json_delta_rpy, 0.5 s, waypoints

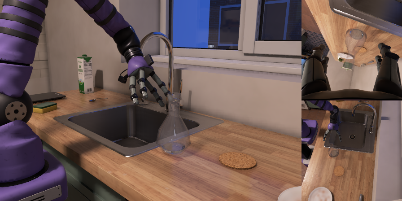R 438 -128 1062, -4 -63 -78, 95 23 -23, 126, tips 18 -74 147, 18 74 147, -18 74 147, -18 -74 147. Camera -116 -720 1250, 66 72 -23, 74 -68 0

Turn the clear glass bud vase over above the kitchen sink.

{"arm": {"position": {"x": -3.4, "y": 35.3, "z": -20.4}, "rotation": {"roll": -5.0, "pitch": -14.7, "yaw": -4.8}, "index": {"index_x": 0.0, "index_y": -0.1, "index_z": 0.0}, "middle": {"middle_x": 0.0, "middle_y": -0.1, "middle_z": 0.0}, "ring": {"ring_x": 0.0, "ring_y": 0.1, "ring_z": 0.0}}}
